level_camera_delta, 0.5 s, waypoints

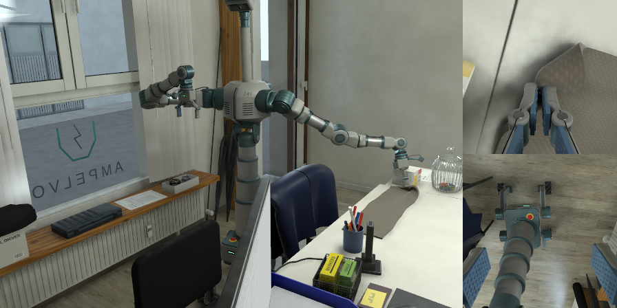R -224 365 1956, 0 100 0, -87 0 49, 96. L 886 762 1971, 11 91 -41, -36 -35 -86, 4. Base. Camera 1539, -1 27 96, 100 4 0

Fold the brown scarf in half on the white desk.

R500500500 L515505495515492490523 B500500500
